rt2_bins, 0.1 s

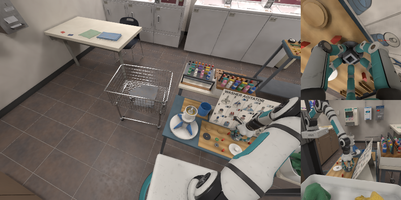R 539 -335 755, 0 0 -100, -17 -99 0, 46, tips 0 -31 147, 29 -10 147, 18 25 147, -18 25 146, -29 -10 147. Base. Camera 15 206 1645, 59 17 -79, 28 -96 0

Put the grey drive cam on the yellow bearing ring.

0 128 128 128 128 128 128 200 128 131 128 126 129 128 127 126 128 130 126 128 131 129 128 128 128 128
